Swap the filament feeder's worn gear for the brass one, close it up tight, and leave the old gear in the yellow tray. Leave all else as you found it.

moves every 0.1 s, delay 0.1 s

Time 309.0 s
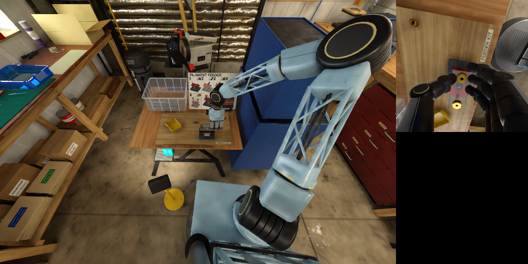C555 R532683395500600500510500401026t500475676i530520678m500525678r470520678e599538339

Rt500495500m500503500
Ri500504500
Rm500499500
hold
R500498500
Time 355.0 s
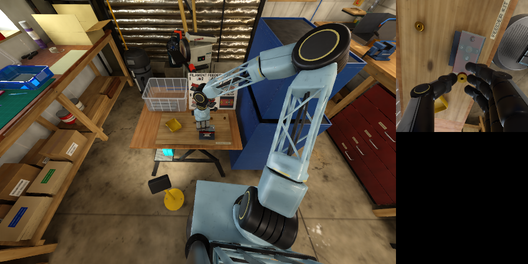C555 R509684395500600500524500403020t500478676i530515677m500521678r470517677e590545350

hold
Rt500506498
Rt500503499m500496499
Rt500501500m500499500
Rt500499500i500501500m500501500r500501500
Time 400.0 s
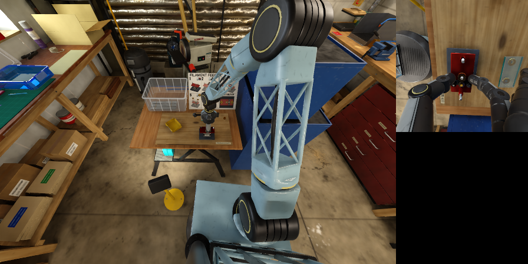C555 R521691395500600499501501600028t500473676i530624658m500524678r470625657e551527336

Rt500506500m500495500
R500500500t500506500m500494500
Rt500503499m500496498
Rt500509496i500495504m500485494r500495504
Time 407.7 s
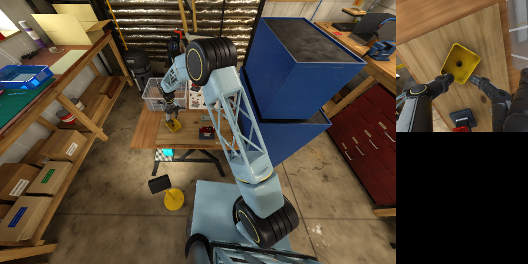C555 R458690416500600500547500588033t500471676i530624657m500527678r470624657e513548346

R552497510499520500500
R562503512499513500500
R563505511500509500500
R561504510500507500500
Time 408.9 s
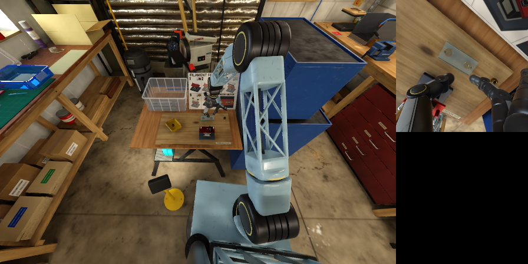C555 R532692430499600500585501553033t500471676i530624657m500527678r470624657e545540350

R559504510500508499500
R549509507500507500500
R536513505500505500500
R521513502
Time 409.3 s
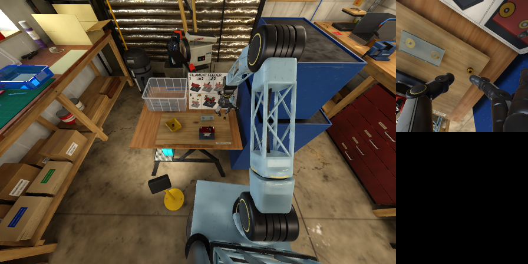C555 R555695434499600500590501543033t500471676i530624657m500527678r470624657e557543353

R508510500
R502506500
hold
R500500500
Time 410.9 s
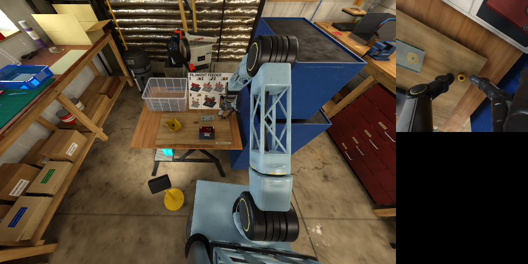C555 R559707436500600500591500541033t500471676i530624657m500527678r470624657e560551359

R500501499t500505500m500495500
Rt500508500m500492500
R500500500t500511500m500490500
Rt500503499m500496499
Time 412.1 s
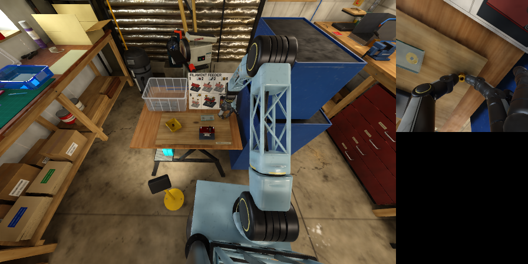C555 R560707436500600500591500541011t500481675i530613665m500516677r470610669e560551360

R500498500i500492505r500498501
R500496500i500493504r500498501
R499494500i500493504r500495503
R499492499i500493504r500495503
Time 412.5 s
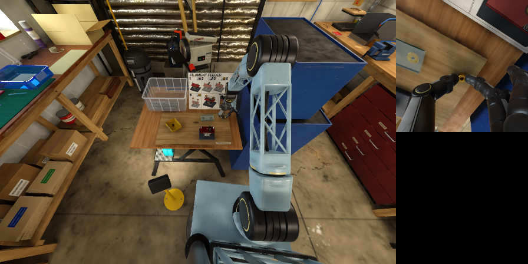C555 R560706436500600500591500541011t500481675i530604671m500516677r470608670e560550359

R500490499
R500488500i500494503r500496502
R500489500
R501491500
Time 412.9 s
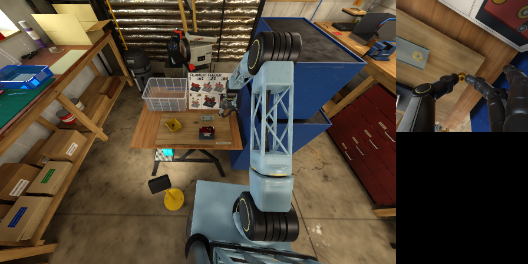C555 R559702436500600500591500541011t500481675i530597675m500516677r470602673e559548357

R501495500i500498501r500497501
hold
Rr500497501
Rr500496502
R499499499500499500500
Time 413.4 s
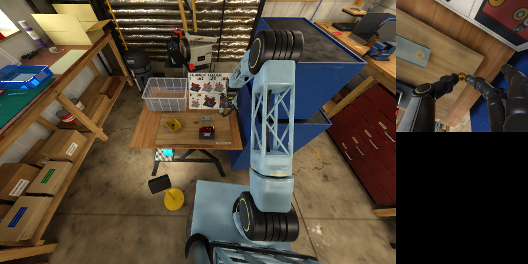C555 R560700436500600500591500541011t500481675i530595676m500516677r470598675e560547356

R494495494500495500500
R486490486500490500500
R475482473500483500500
R466475464500477500500
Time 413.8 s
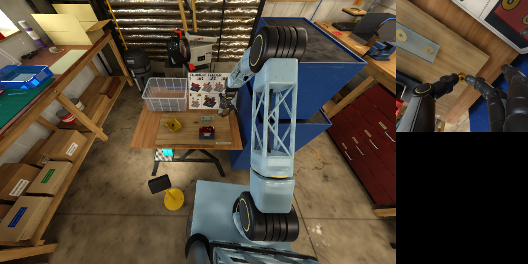C555 R555697431500600500586500551011t500481675i530594676m500516677r470595676e559544354

R462470461500473500500
R461470461499472500500
R461471460499473500500
R461471459499473500500e498473468
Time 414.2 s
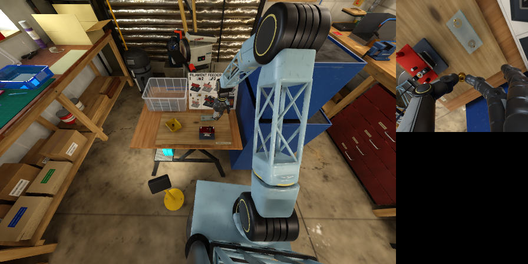C555 R539685415500600501560499580011t500481675i530594676m500516677r470595677e555531341

R461474459499471500500
R464481461499470500500
R472502471498471500500
R482521483498474500500
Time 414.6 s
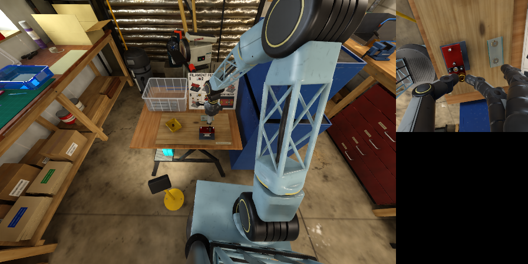C555 R524676398501600501521499598011t500481675i530594676m500516677r470595677e554520328

R492524494499484501500
R497515498499494501500
R500505499
hold
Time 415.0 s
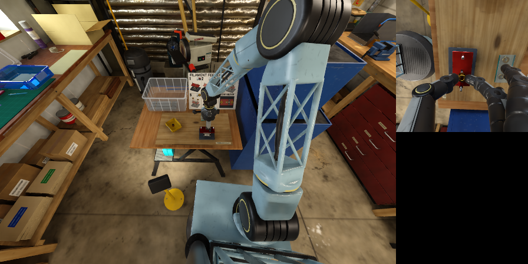C555 R520683395500600500501500600011t500481675i530594676m500516677r470595677e553523332

hold
hold
hold
R500502500
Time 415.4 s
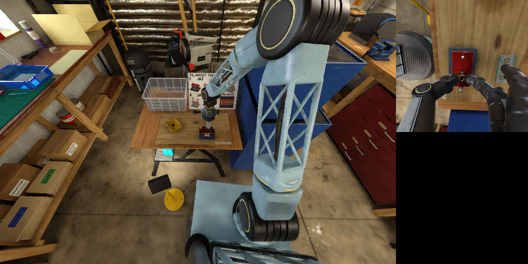C555 R520684395500600499501501600011t500481675i530594676m500516677r470595677e553523333

R500504499
R500507500
R500507500
R500507500
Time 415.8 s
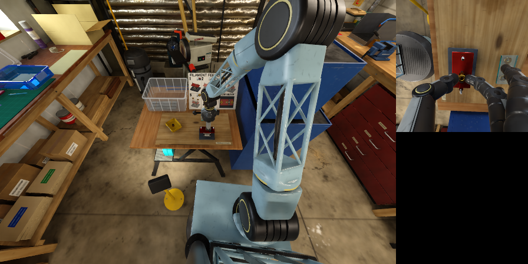C555 R520686395500600499501501600011t500481675i530594676m500516677r470595677e553524334

R500506500
R500506500
R500505500
R500504500
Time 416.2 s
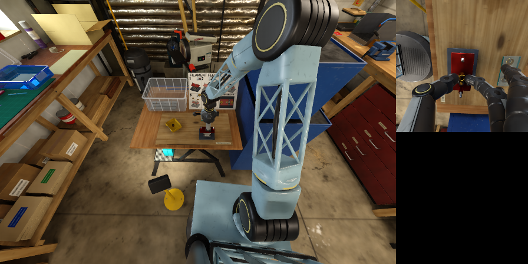C555 R520689395500600499501501600011t500481675i530594676m500516677r470595677e552526336

R500503500
R500503500
R500503500
R500502500
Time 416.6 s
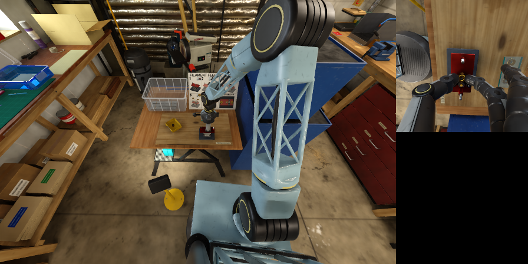C555 R520691395500600499501501600011t500481675i530594676m500516677r470595677e552527337

R500502500
hold
hold
Rt500513495m500480492
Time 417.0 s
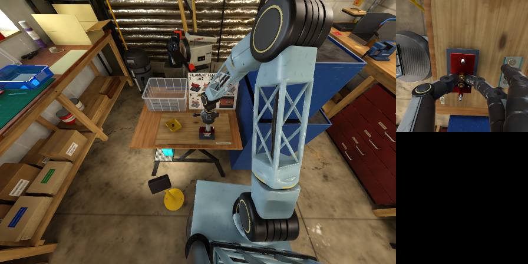C555 R520691395500600499501501600011t500481675i530594676m500516677r470595677e552527337

Rt500504499m500493498
Rt500499500m500500501
Rm500501500
Rt500500499
Rt500500499m500501499
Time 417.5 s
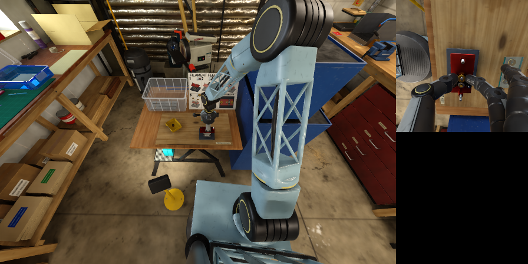C555 R520691395500600499501501600015t500479675i530594676m500518678r470595677e552527337

Rt500497500m500502500
Rt500496500m500504500
Rt500496500
Rt500498500
Rt500500499m500501500
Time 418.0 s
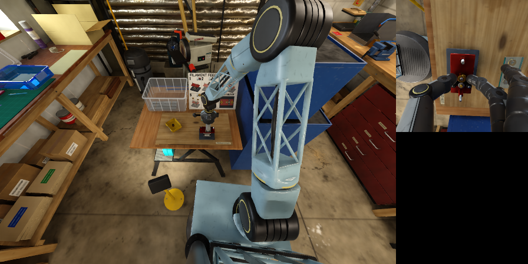C555 R520691395500600499501501600022t500476675i530594676m500521677r470595677e552527337

R500498500t500501500
R500496500
R500493500t500499501i500513494m500501500r500512493
R500490500t500498501i500517491m500502500r500517491
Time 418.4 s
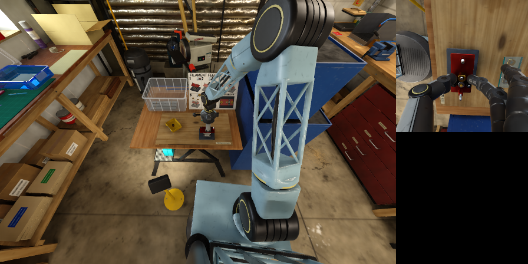C555 R520690395500600499501501600023t500476675i530595676m500522677r470595676e552527337

R501487500i500517490r500523486
R501485500i500516489m500502501r500516489
R500483499i500514490r500510492
R499482499t500499500i500510492r500505496
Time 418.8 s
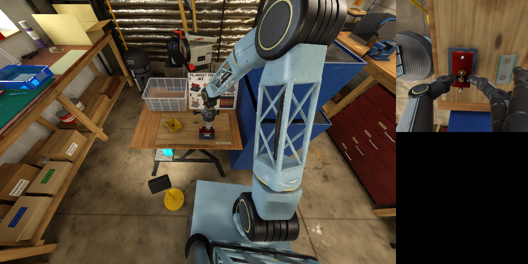C555 R521684395500600500501500600026t500475675i530617663m500524678r470619662e553524333

R499485500r500505496
R500490500i500502498r500505496
R500495500i500503497
hold
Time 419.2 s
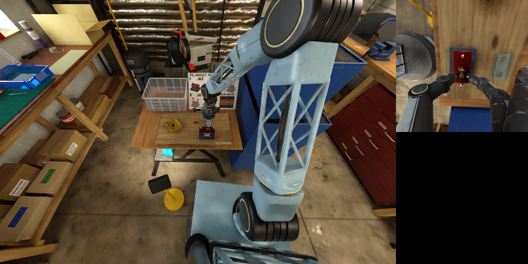C555 R520679395500600500501500600028t500474676i530622659m500525678r470623658e554521329

hold
hold
Rt500496502i500502498m500503501r500499501
Rt500480506i500494504m500519504r500491507
Rt500457506i500482512m500539505r500479515
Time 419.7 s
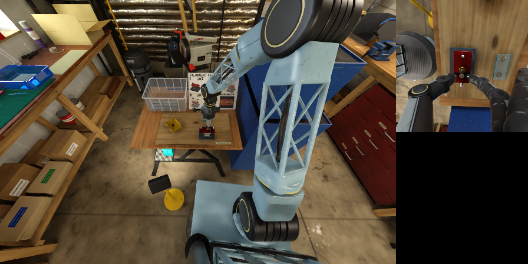C555 R520679395500600499501501600029t500473676i530622660m500525679r470624657e554521329

Rt500443500i500475515m500555500r500471518
Rt500455496i500481510m500542496r500475513
Ri500491503m500528494r500485507
Rt500485495
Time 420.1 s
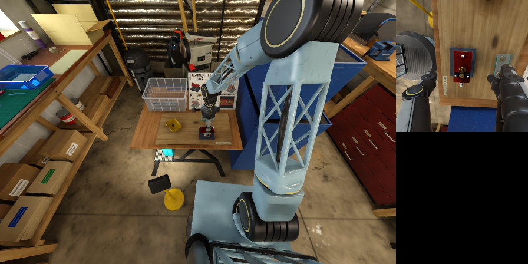C555 R520679395500600499501501600133t500422681i530593679m500578682r470596676e554521329

hold
Rt500495498i500501498
R501501505t500501499i500496500m500497500r500496500
R501502514500499500500t500506499i500492500m500493500r500493500
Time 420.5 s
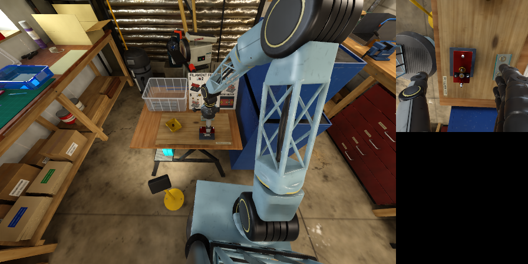C555 R520679395500600499501501600152t500408676i530591678m500590678r470591678e554521329

R502504527t500509500i500491500m500490500r500490500
R503505542500499500500t500510500i500490500m500490500r500490500
R504508553501498500500t500509500i500490500m500490500r500490500
R504511558t500508500i500490500m500490500r500490500e506530535
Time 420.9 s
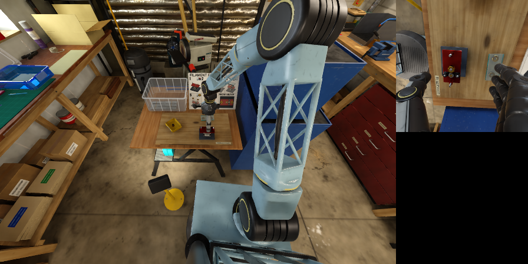C555 R521680406500600499500501600138t500417677i530580678m500579679r470579678e554526336

R503516554501499500500t500507499i500490499m500490499r500490499
R502522546501498500500t500506499i500489500m500490499r500489500
R500527533501498500500t500507499i500489500m500490500r500489500
R500528518t500508499i500489500m500490500r500489500
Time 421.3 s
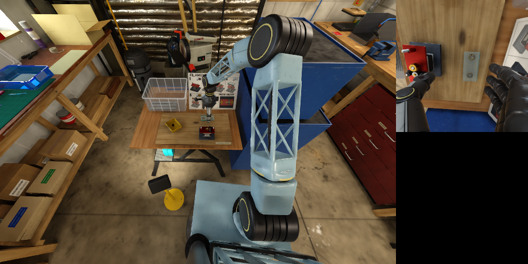C555 R522687429500600499497501600116t500427676i530566678m500566678r470566678e556540351

R501524508501499500500t500509500i500489500m500489500r500489500
R500516502t500509500i500489500m500488500r500489500
R500508500t500509500i500489500m500488500r500489500
R500503500t500510500i500495500m500495500r500495500
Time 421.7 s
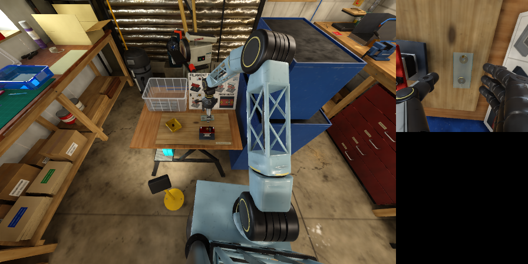C555 R522697434500600499495501600094t500436676i530553678m500553678r470553678e555548357

Rt500510500i500495500m500495500r500495500
Rt500510500i500496500m500496500r500496500
Rt500510500
Rt500502500
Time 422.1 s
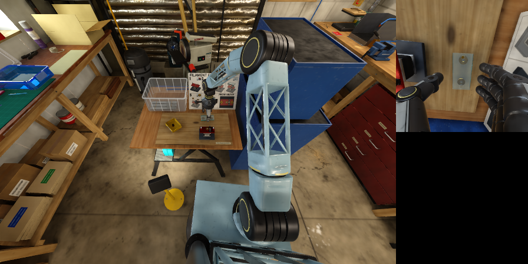C555 R522698434500600500495500600076t500446676i530546678m500545678r470545678e555548358

Rt500508499i500494499m500494499r500494499
Rt500502500i500499500m500499500r500499500
R500502499t500504500i500499500m500499500r500499500
R500505500t500501500i500502500m500502500r500502500
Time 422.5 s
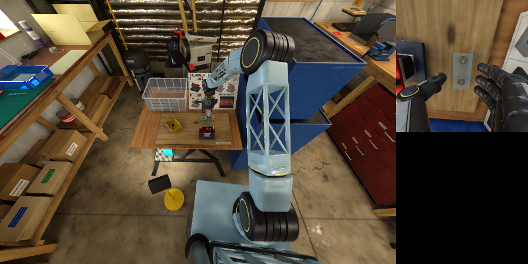C555 R522698434500600500495500600064t500453676i530541678m500541678r470541677e555548358

R501509500m500502500r500502500
R501511500i500501500
R501511499
R501510500
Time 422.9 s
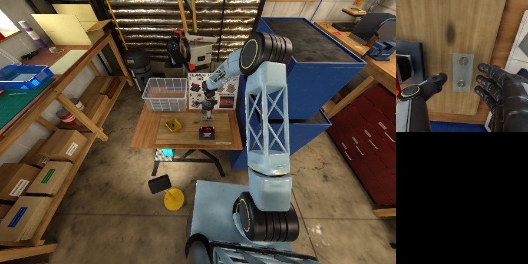C555 R523701434500600499495501600065t500454676i530543678m500543678r470543678e555550359

R501509501
R501507501
R501505500
R501503500
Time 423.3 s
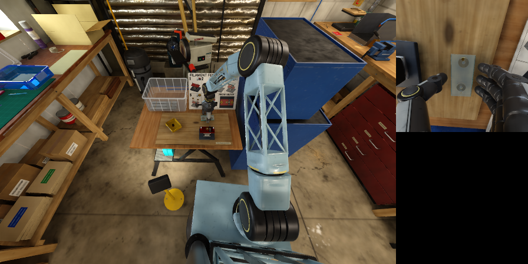C555 R523705434500600499495501600066t500454676i530543678m500543678r470543678e554553361

R500502500t500503500i500497500m500497500r500497500
Rt500507500i500493500m500493500r500493500
Rt500510500i500490500m500490500r500490500
Rt500504500i500498500m500498500r500498500
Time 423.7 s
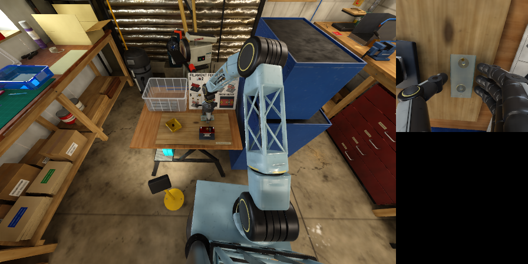C555 R523706434500600500495500600061t500457676i530540678m500541678r470541678e554553361

Rt500516497i500492499m500492499r500492499
Rt500500501i500498500m500498500r500498500
R500499500t500504500
R500497500t500516495i500492498m500492498r500492498
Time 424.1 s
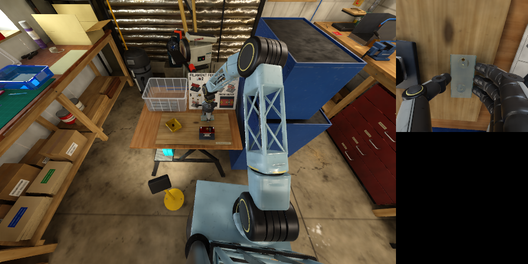C555 R523706434500600500495500600049t500463676i530535678m500535678r470535678e554553361

R500494500t500529490i500486497m500486497r500486497
R501492500t500527491
R501490500t500525492i500485497m500485497r500485497
R501489500t500523493i500486497m500486497r500486497
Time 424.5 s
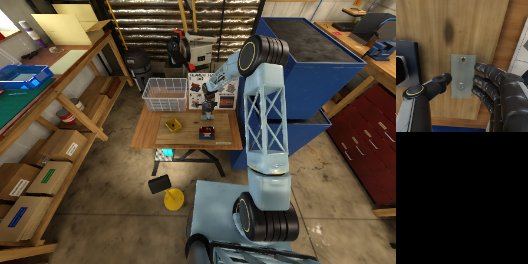C555 R523704434500600500495500600046t500465675i530535678m500535678r470535678e554552360

R500489500t500521494i500487497m500487497r500487497
R500491500t500520494r500488497
R500494500t500519495i500488498m500488498r500488498
R500497500r500489498
